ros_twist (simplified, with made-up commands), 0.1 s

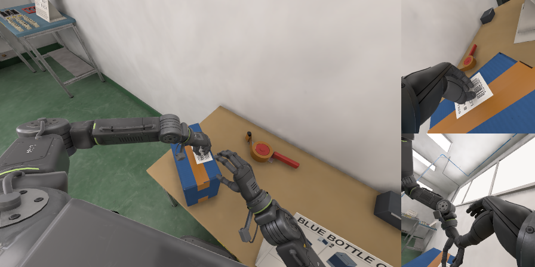R 333 39 370, 39 85 -34, 34 21 92, 59, tips 12 3 104, 17 75 106, 3 75 105, -10 76 102, -23 76 91. L 436 121 242, 1 -1 -100, -61 79 -2, 9, tips 12 -28 104, 17 -49 106, 3 -50 105, -10 -50 102, -23 -52 92. Base. Head 18 52. Camera 123 24 788, 58 19 -79, 31 -95 0

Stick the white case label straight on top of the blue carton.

right_twist: {linear: {x: 0.000, y: 0.000, z: 0.000}, angular: {x: 0.00, y: 0.00, z: 0.00}}
right_gripper: {position: 0.059}
right_thumb: {thumb_x: 0.000, thumb_y: 0.000, thumb_z: 0.000}
right_index: {index_x: 0.000, index_y: 0.000, index_z: 0.000}
right_middle: {middle_x: 0.000, middle_y: 0.000, middle_z: 0.000}
right_ring: {ring_x: 0.000, ring_y: 0.000, ring_z: 0.000}
right_little: {little_x: 0.000, little_y: 0.000, little_z: 0.000}
left_twist: {linear: {x: -0.023, y: -0.015, z: 0.042}, angular: {x: 0.00, y: 0.00, z: 0.00}}
left_gripper: {position: 0.008}
left_thumb: {thumb_x: 0.000, thumb_y: 0.000, thumb_z: 0.000}
left_index: {index_x: 0.000, index_y: 0.000, index_z: 0.000}
left_middle: {middle_x: 0.000, middle_y: 0.000, middle_z: 0.000}
left_ring: {ring_x: 0.000, ring_y: 0.000, ring_z: 0.000}
left_little: {little_x: 0.000, little_y: 0.000, little_z: 0.000}
cmd_vel: {linear: {x: 0.000, y: 0.000}, angular: {z: 0.00}}
head: {pan: 0.00, tilt: 0.00}
